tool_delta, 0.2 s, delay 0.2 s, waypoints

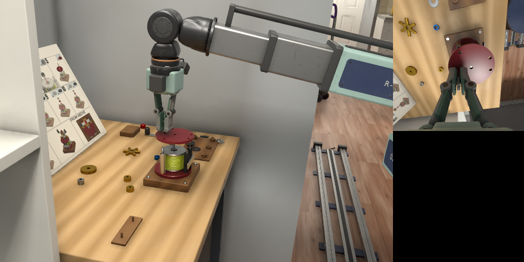R -62 328 874, 0 100 0, 92 0 -39, 7. Base. Camera 466, 2 36 93, 100 -4 0

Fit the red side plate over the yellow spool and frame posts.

R499501503500500502493 B500499500
